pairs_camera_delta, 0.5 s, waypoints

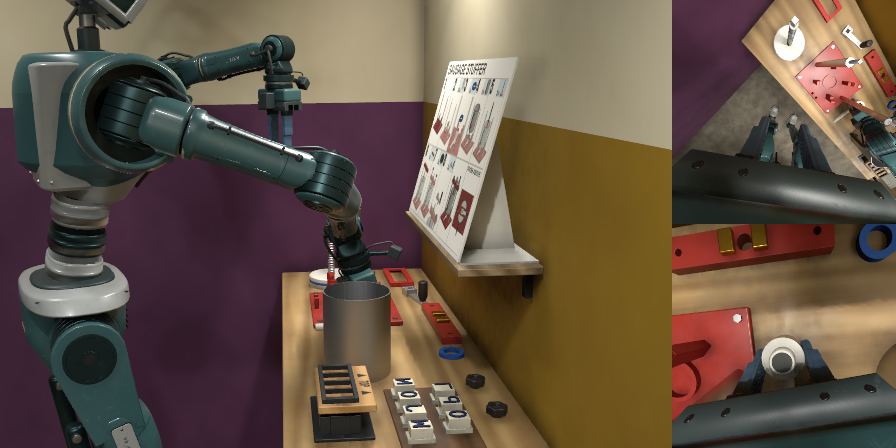R 77 201 1518, 30 92 25, 19 19 -96, 48. L -127 -188 1707, 1 98 20, 62 14 -77, 40. Base. Camera 1326, -1 -98 -20

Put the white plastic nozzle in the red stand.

R: position x=-3 y=-7 z=-2 grip=-11 | base forward=+0 left=+0 turn_left=+0.0
